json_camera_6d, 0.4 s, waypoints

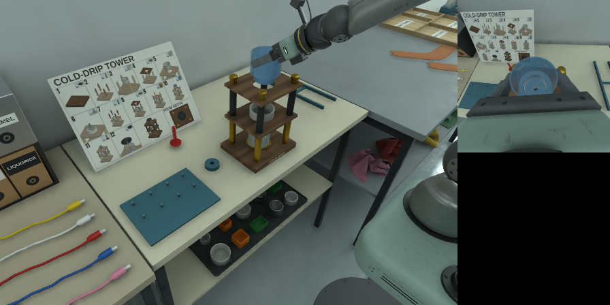R 102 -262 847, -64 9 76, 62 -51 59, 86. Base. Camera 690, 1 -75 -66
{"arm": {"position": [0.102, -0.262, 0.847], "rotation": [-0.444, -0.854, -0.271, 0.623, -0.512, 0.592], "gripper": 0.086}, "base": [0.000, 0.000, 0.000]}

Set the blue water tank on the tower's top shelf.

{"arm": {"position": [0.102, -0.260, 0.850], "rotation": [-0.441, -0.854, -0.275, 0.624, -0.513, 0.590], "gripper": 0.076}, "base": [0.000, 0.000, 0.000]}
